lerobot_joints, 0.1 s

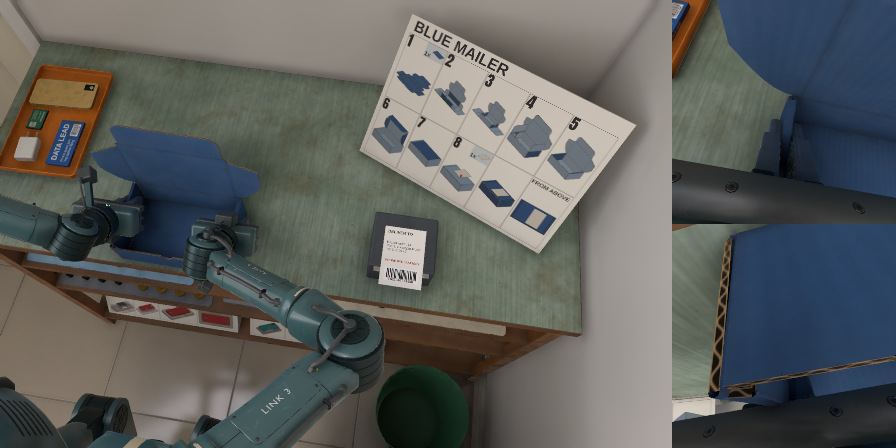R joints 67 38 -99 101 25 -61 84, 535 -145 23, 63 2 -78, -4 100 -1, 9. L joints 92 14 -129 99 -144 62 115, 528 65 47, 67 4 -74, 3 -100 -2, 9. Torso joints 416. Base. Camera 156 -402 984, 40 7 -92, 19 -98 1
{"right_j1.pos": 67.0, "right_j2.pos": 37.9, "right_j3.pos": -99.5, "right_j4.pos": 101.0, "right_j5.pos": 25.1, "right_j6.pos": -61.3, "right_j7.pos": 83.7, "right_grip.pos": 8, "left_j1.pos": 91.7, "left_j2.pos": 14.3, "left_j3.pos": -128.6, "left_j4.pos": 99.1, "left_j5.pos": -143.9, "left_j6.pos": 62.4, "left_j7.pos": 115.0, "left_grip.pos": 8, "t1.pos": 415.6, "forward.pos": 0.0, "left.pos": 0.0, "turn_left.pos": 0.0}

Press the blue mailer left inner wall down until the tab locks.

{"right_j1.pos": 66.4, "right_j2.pos": 38.0, "right_j3.pos": -99.8, "right_j4.pos": 101.1, "right_j5.pos": 23.1, "right_j6.pos": -60.9, "right_j7.pos": 84.4, "right_grip.pos": 0, "left_j1.pos": 90.6, "left_j2.pos": 13.4, "left_j3.pos": -128.9, "left_j4.pos": 97.6, "left_j5.pos": -143.8, "left_j6.pos": 62.4, "left_j7.pos": 115.0, "left_grip.pos": 6, "t1.pos": 414.7, "forward.pos": 0.1, "left.pos": 0.0, "turn_left.pos": 0.0}
